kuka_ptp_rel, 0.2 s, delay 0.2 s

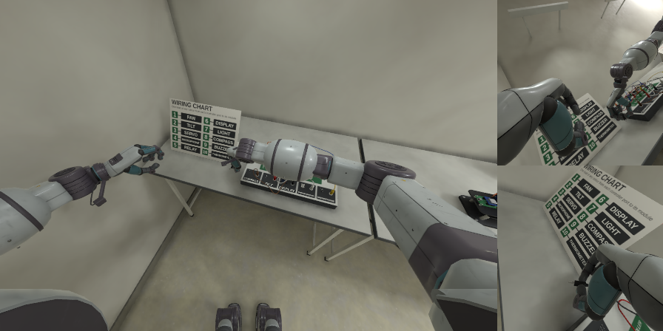R joints 68 26 -83 94 30 -59 57, 686 75 50, -1 3 -100, 93 37 0, 0, tips 24 43 133, 27 70 135, 8 55 79. L joints -7 74 -4 112 -6 23 68, 568 356 233, 50 -49 -71, -50 50 -70, 6, tips 24 -39 133, 27 -77 135, 9 -54 93. Torso joints 547. Base. Head 0 51. Camera 133 0 741, 63 0 -78, 0 -100 0

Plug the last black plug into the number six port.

R: PTP_REL {A1 0.68, A2 -0.05, A3 -0.02, A4 0.86, A5 -0.34, A6 -1.98, A7 0.14}
R: GRIP(0.1)
L: PTP_REL {A1 3.04, A2 0.42, A3 -3.02, A4 0.09, A5 -0.90, A6 -0.68, A7 0.59}
L: GRIP(6.4)
